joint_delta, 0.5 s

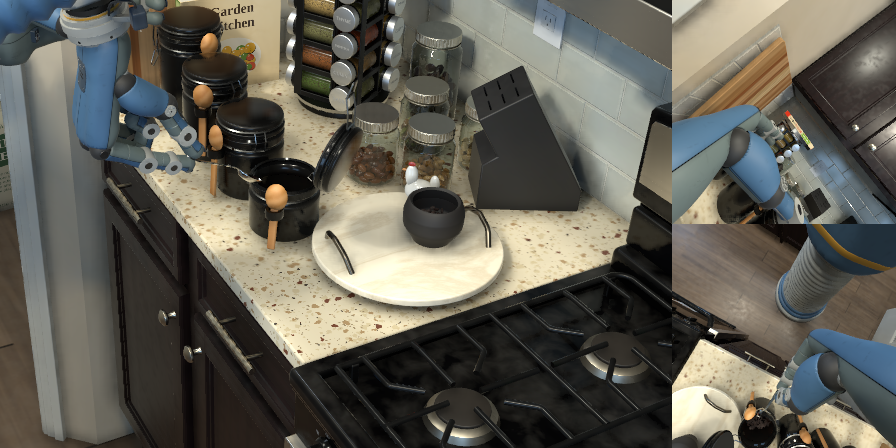R joints 116 9 62 101 98 63 90, 659 4 1095, 77 -5 -64, -64 4 -77, 0, tips 28 63 198, 32 84 200, 11 72 101, -19 69 90. L joints 118 46 14 126 -37 82 52, 702 307 1175, 74 -68 -2, -68 -73 -9, 154, tips 26 17 196, 37 -167 199, 7 -168 200, -22 -169 194. Torso joints 380. Camera 128 -1282 1891, 44 71 -55, 87 -50 5

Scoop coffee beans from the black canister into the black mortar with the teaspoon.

R402448574169710659243501t504518494i502481493m500500500r500500500 L501500500501499500500500
